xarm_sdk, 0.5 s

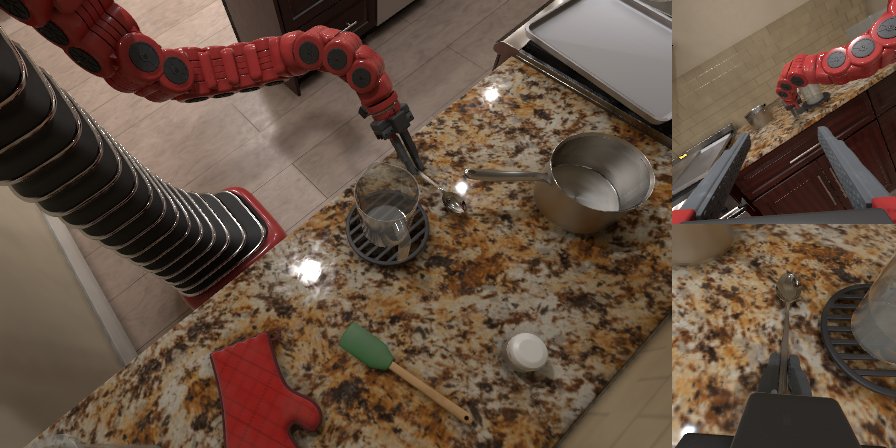R 492 -622 943, 0 -66 -75, -100 5 -4, 10. L 591 -87 1125, -20 -98 -7, -89 21 -41, 80. Camera 101 -927 1680, 20 39 -90, 76 -65 -11
right.set_servo_cartesian([492.3, -621.7, 943.1, -177.1, -41.6, -94.6])
right.set_gripper_position(108)
left.set_servo_cartesian([590.9, -87.3, 1124.9, -99.7, -65.2, 177.5])
left.set_gripper_position(850)

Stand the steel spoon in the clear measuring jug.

right.set_servo_cartesian([462.9, -664.8, 1032.2, -157.6, -36.8, -123.7])
right.set_gripper_position(4)
left.set_servo_cartesian([590.5, -87.0, 1125.1, -99.7, -65.2, 177.5])
